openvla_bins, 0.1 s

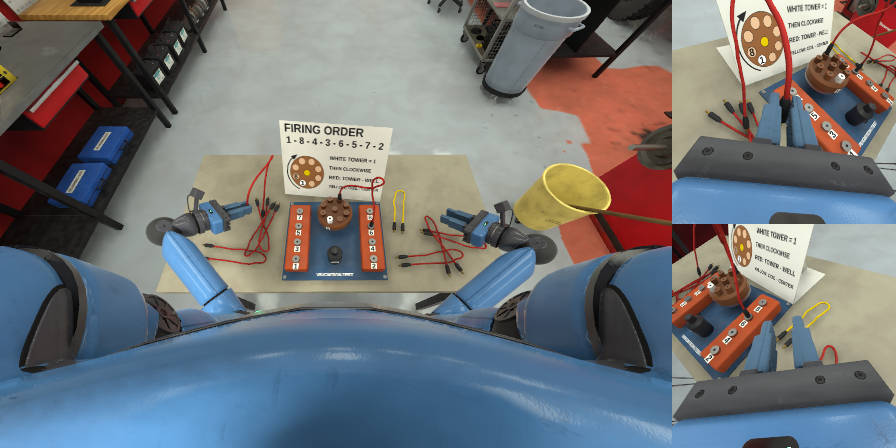R 348 -24 698, -61 -38 69, 73 -61 31, 23. L -292 -53 727, 67 -33 66, 68 62 -39, 14. Base. Head 0 63. Camera 832, 0 -45 -89

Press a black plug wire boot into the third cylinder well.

128 128 128 128 128 128 62 145 140 133 133 139 134 1 128 128 128 128 128
